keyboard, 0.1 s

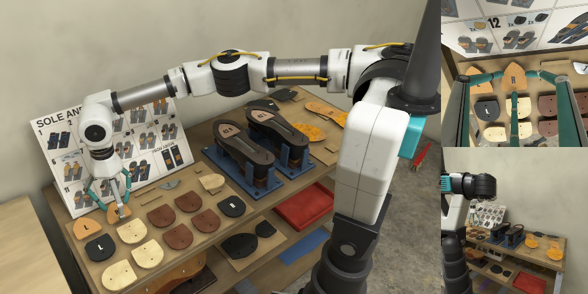R -300 788 710, 0 100 0, 100 0 1, 57, tips 0 -35 199, 30 17 200, -30 17 200. Base. Camera 823, 0 62 78, 100 0 0

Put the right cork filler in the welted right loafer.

> f1
